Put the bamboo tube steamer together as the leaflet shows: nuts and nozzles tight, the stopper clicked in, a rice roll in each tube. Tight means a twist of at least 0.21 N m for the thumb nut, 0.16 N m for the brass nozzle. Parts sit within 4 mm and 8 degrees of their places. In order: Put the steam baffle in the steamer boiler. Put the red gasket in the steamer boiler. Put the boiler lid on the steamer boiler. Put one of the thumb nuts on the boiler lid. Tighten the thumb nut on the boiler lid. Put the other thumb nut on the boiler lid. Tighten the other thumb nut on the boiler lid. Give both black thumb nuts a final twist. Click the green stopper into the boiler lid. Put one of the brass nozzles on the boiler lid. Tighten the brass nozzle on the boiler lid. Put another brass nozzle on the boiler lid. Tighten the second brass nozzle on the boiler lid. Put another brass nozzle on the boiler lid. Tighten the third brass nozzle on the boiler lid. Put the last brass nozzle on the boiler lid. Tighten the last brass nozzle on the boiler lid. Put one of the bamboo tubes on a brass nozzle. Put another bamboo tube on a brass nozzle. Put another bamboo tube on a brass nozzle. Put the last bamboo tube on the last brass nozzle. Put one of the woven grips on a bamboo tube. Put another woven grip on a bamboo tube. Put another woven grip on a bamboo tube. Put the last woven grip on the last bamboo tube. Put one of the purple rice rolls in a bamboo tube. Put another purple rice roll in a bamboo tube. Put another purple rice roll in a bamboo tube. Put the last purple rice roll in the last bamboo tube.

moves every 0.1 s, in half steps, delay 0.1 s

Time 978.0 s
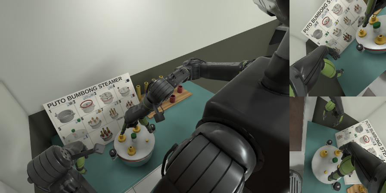C538 R484623346500600499400500497072t515487623i515606624m506543575r490540566l479539560e553588409 L438626315500600500536500407041t515481624i523425625m506425625r490460566l478461560e484634266

R521494559508498502500
R523494571508498502500t500508501i500493501
R528494583510498500500i500496500
R530492591512498499500t500509500i500493500
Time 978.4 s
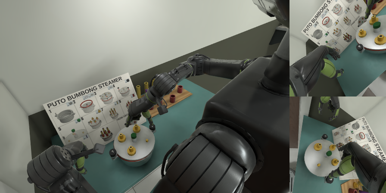C538 R487622358499600504400499496061t515495625i515598626m506543575r490540566l479539560e561585416 L438625315500600500536500407041t515481624i523425625m506425625r490460566l478461560e484634266

R528490595512498501500t500509500i500496499
R527492597512500501500t500510499
R529492597512500499500t500509500i500494499e570478531
R533492597512498499500t500508500i500492499
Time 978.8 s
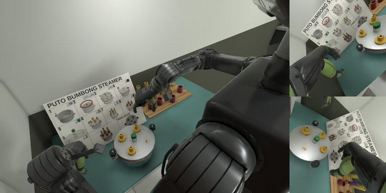C538 R493621378498599513400499495046t515505625i515590626m506543575r490540566l479539560e575582424 L438625315500600500536500407041t515481624i523425625m506425625r490460566l478461560e484634266

R533494597512498501500t500510500i500491499
R528496595512500501500t500508500i500489500
R516498585512500499500t500499500i500498500
R502500576512500499500t500504500i500494500m501500498r500500499l500500499
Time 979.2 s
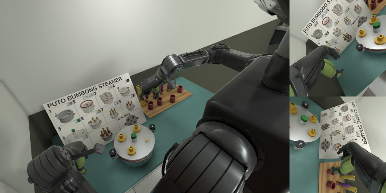C538 R499620400498598521400499494030t515516624i515580625m506543575r490540566l479539560e590578429 L438626315500600500536500407041t515481624i523425625m506425625r490460566l478461560e484634266

R489504565512500501500t500502500i499495500m500501500r500500501l500501500
R483504561512500501500t500509500l500500501
R481504563512500501500t500504500i500495500r500500501l500500501e494492500
R479504565512500501500t500504500i500494500
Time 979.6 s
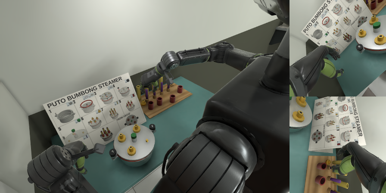C538 R497621415498595530400500494024t515519625i515574625m506544574r490540566l479539560e594578429 L438626315500600500536500407041t515481624i523425625m506425625r490460566l478461560e484634266

R479508563514500501500t500504500
R479512555514500501500t500503499i500497499r500500499l500500499
R484518537t501508498i501493498m500500498r500500498l500500498
R489522519t500502500i500497500m501500500r500500499l500500499
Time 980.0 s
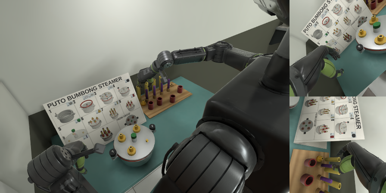C538 R492623429498592539400500494017t515525624i515569625m506544574r490540566l479539560e591577429 L438625315500600500536500407041t515481624i523425625m506425625r490460566l478461560e484634266

R494526506t500504499i500495499m500500499r500500499
R496528502t500506499i501493499m500500497r500500497l501500498
R498526500t500499501i500502501m500500501r500500501l500500501
R498522500
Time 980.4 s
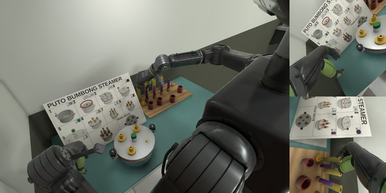C538 R490628432498592539400500494008t515530623i516562624m506544573r490540564l479539558e590580428 L438625315500600500536500407041t515481624i523425625m506425625r490460566l478461560e484634266

R498518498m500500502l500500502
R500512498i499502500m500500501
R500506500t500499500
hold
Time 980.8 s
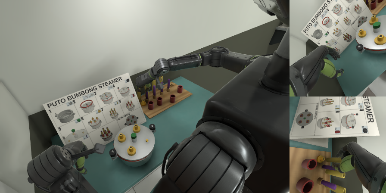C538 R489633432497592540400500494013t515527625i515567626m506544574r490540566l479539560e589582428 L438625315500600500536500407041t515481624i523425625m506425625r490460566l478461560e484634266

hold
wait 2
R502502498
R502506498
R502512500
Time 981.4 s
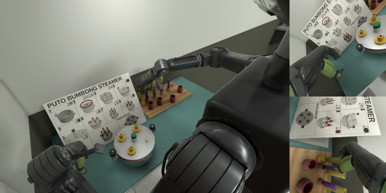C538 R489633432497592540400500494013t515527625i515567625m507543575r490540566l479539560e589583427 L438625315500600500536500407041t515481624i523425625m506425625r490460566l478461560e484634266

R500516500
R498520500
R498520498
R500522498
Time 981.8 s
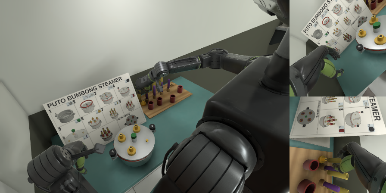C538 R488637432497592539400500494013t515527625i515567625m507543575r490540566l479539560e588585427 L438625315500600500536500407041t515481624i523425625m506425625r490460566l478461560e484634266

R502522498e496506498
R502522500
R502520500
R502520498
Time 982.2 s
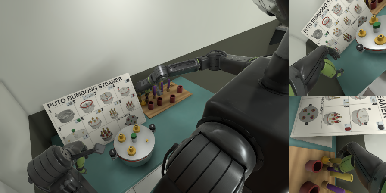C538 R488642432497592540400500494013t515527625i515567625m507543575r490540566l479539560e588587426 L438626315500600500536500407041t515481624i523425625m506425625r490460566l478461560e484634266

R502518500
R502514500
R504508500
hold
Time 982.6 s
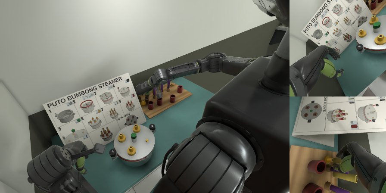C538 R488647432498592539400500494013t515527625i515567625m507543575r490540566l479539560e587589426 L438625315500600500536500407041t515481624i523425625m506425625r490460566l478461560e484634266

hold
R502498498
hold
hold
R502498500
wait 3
R502500500
R502502500
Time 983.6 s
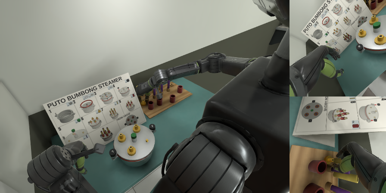C538 R488647432497592540400500494013t515527625i515567625m507543575r490540566l479539560e587589425 L438625315500600500536500407041t515481624i523425625m506425625r490460566l478461560e484634266

R500506500
R500508502
R500510502
R502510502
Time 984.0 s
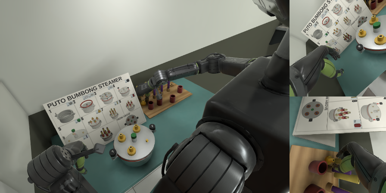C538 R488649432497592539400500494013t515527625i515567625m507543575r490540566l479539560e587590425 L438625315500600500536500407041t515481624i523425625m506425625r490460566l478461560e484634266

R502510500
R502510500
R502510498
R502510500
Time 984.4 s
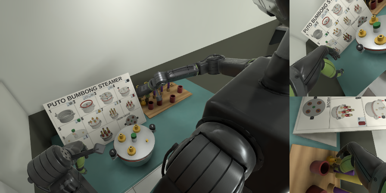C538 R487651432498592540400500494013t515527625i515567625m507543575r490540566l479539560e587591425 L438625315500600500536500407041t515481624i523425625m506425625r490460566l478461560e484634266

R502508500
R502504500
R502502498
hold
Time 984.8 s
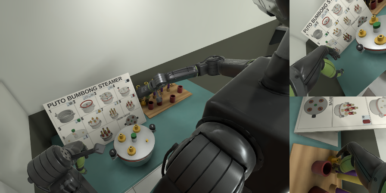C538 R487654432498592540400500494013t515527625i515567625m507543575r490540566l479539560e586592424 L438625315500600500536500407041t515481624i523425625m506425625r490460566l478461560e484634266

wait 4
Rt500503499i500498499
R504498500t500508498i501493498m500500498r500500498l500500499
Rt500502500i500499500m499500500r499500500l501500500
Rt500504499i500497499m500500499r500500499l500500499
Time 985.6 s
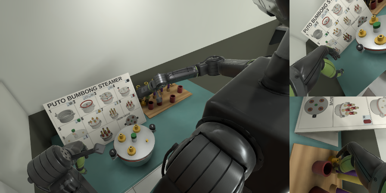C538 R488654432497592540400500494007t515531624i516563624m507543574r490540565l479539559e587593424 L438625315500600500536500407041t515481624i523425625m506425625r490460566l478461560e484634266

Rt501507499i501494499m500500497r500500497l500500497
Rt501509498i501492498l501500497
Rt500505499i500496499m500500497r500500497
R502498500t500506498i500495499m500500497r500500497l501501498
